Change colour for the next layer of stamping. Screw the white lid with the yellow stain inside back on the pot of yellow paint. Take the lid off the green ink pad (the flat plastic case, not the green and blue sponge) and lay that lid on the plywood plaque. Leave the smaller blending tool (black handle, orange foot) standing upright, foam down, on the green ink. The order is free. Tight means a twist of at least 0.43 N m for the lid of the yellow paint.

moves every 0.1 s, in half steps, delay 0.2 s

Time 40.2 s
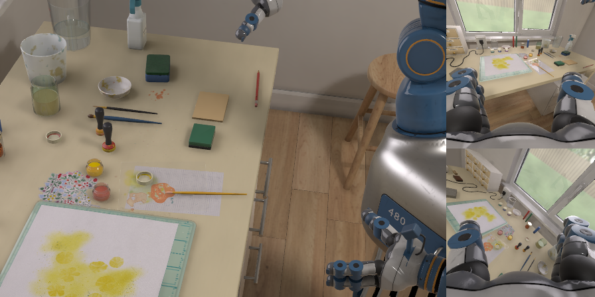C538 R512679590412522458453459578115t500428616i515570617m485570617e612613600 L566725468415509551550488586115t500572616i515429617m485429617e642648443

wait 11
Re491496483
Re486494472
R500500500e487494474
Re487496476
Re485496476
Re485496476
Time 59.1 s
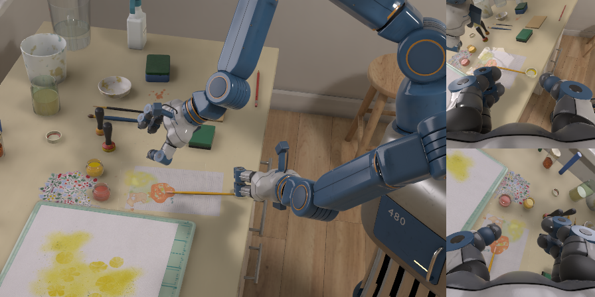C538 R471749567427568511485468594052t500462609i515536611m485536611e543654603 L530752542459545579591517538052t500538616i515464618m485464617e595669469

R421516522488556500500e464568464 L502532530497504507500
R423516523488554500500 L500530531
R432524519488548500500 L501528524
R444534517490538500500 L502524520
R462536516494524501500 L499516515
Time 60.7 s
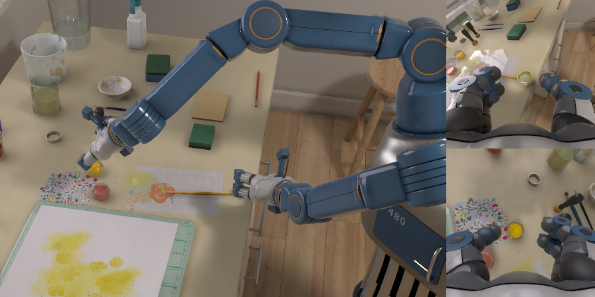C538 R441763576446571546547480586051t500462609i515536611m485536611e530687584 L531765553459544580591525533052t500538616i515464618m485464617e591685471

R493534505 L489526525486508501500t500499500i500501500m500501500
R493538507 L487528525486508501500t500498500i500502500
R493536505 L489528525488508500500t500500501i500500501m500500501
R495530505 L492524520490506500500
R496524503 L492520514t500501500
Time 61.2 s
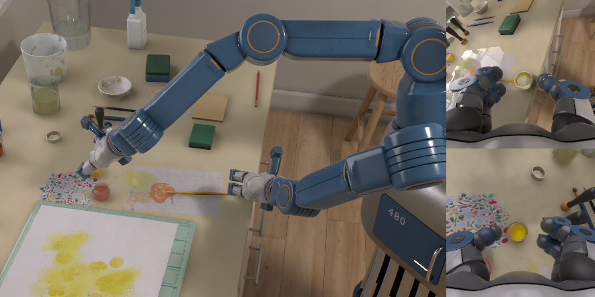C538 R440771577446571546547480586050t500463608i515535610m485535610e529695582 L528771559464552577593528524047t500535616i515466617m485466617e586685482

R498518502 L494518511
R498514502 L498514509
R498512502 L499510506
R498508502 L499508504
R500506502 L499506504
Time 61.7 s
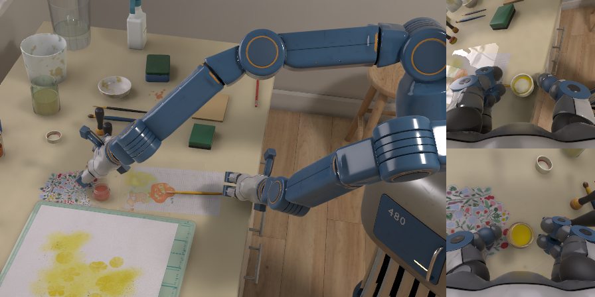C538 R439778578446571546547480586050t500463608i515535610m485535610e530701580 L526777563466556576593529520048t500536616i515466618m485466618e584688489

Rt500499501
hold
R500504502500500498500
hold
hold
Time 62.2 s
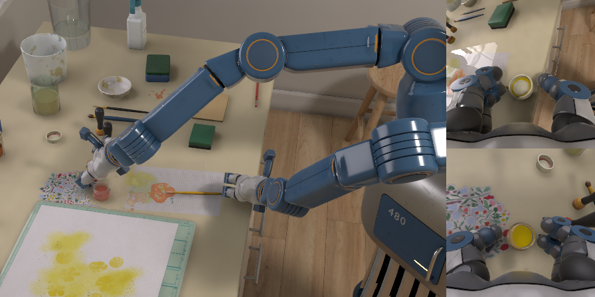C538 R438779578446570546547480586049t500464608i515535610m485535610e530703579 L526778563466556576593529521048t500536616i515466618m485466618e584690490

Rt500503500i500497499m500497499 Lt500497500i500504500m500503500
Rt500508500i500492499m500492499 Lt500492500i500510500m500509500
Rt500512500i500488500m500488500 Lt500488500i500513500m500513500
Rt500512500i500488500m500488500 Li500507499m500510500
Rt500501500i500499500m500499500 Lt500499499i500501499m499501499
Rt500503498i500497498m500496498 Lt500498498i500499498m499499498
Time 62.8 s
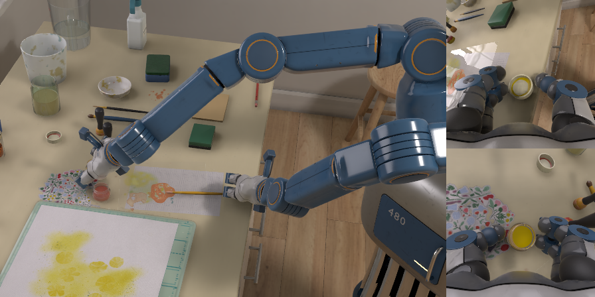C538 R438779578446571545547480586038t500470608i515530609m485530609e530703579 L526778563466556576593529520038t500532616i515472618m485471618e584689489

Rt500506497i500496498m500494497 Li500499499m499500498
Lt500497498m499500499
Lm499500500
hold
Rt500504498i500498499
